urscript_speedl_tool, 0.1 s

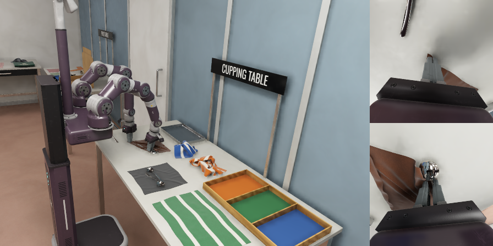R -189 867 1722, -19 97 14, -59 0 -81, 13. L -349 872 1850, 0 100 0, 62 0 78, 2. Base. Camera 885, 2 36 93, 100 -6 0

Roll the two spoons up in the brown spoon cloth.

speedl(in_tool([0.000, 0.000, 0.000, 0.00, 0.00, 0.00]), a=5) # right
rq_move(214) # right
speedl(in_tool([0.000, 0.000, 0.000, 0.00, 0.00, 0.00]), a=5) # left
rq_move(255) # left
set_base([0.000, 0.000, 0.00])
